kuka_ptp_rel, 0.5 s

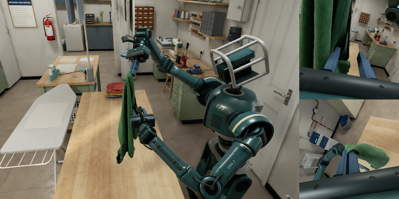R joints 117 19 -63 59 107 -88 21, 535 -25 1477, 33 64 -69, 61 -70 -36, 2. L joints 62 29 -47 92 123 -48 -50, 508 -30 1269, 5 -100 -4, -100 -5 0, 40. Torso joints 494. Base. Camera 622 845 1790, -17 -87 -46, -98 18 2

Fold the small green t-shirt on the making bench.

R: GRIP(0.0)
L: PTP_REL {A1 5.81, A2 7.77, A3 -12.45, A4 12.60, A5 -19.27, A6 22.15, A7 24.54}
